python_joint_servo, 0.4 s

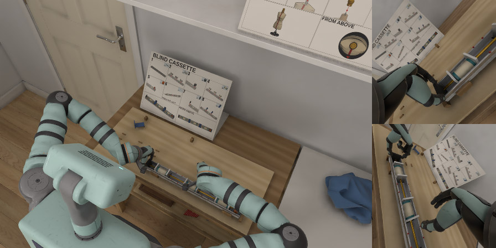R joints 86 71 -78 131 75 -66 76, 453 -123 121, -1 0 -100, 85 53 0, 44, tips 13 12 105, 18 68 106, 4 68 105. L joints 99 58 -103 132 64 -85 135, 442 120 63, 0 -2 -100, -100 1 0, 18, tips 12 -18 104, 13 -59 105, 5 -38 52. Torso joints 204. Base. Camera -39 -340 1128, 54 31 -78, 50 -87 0
right.servo_j([1.501, 1.245, -1.358, 2.283, 1.306, -1.150, 1.334])
right.gripper.move(0.044)
right.move_thumb(0.013, 0.012, 0.105)
right.move_index(0.018, 0.068, 0.106)
right.move_middle(0.004, 0.068, 0.105)
left.servo_j([1.733, 1.013, -1.799, 2.308, 1.122, -1.475, 2.361])
left.gripper.move(0.018)
left.move_thumb(0.012, -0.018, 0.104)
left.move_index(0.013, -0.059, 0.105)
left.move_middle(0.005, -0.038, 0.052)
torso.move(0.204)
base.move(0.000, 0.000, 0.000)

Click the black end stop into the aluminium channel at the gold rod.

right.servo_j([1.359, 1.486, -1.346, 2.003, 1.835, -0.754, 0.118])
right.gripper.move(0.062)
right.move_thumb(0.013, 0.002, 0.105)
right.move_index(0.018, 0.076, 0.105)
right.move_middle(0.004, 0.077, 0.105)
left.servo_j([1.786, 1.042, -1.775, 2.330, 1.197, -1.479, 2.334])
left.gripper.move(0.025)
left.move_thumb(0.012, -0.011, 0.104)
left.move_index(0.012, -0.066, 0.105)
left.move_middle(0.005, -0.038, 0.054)
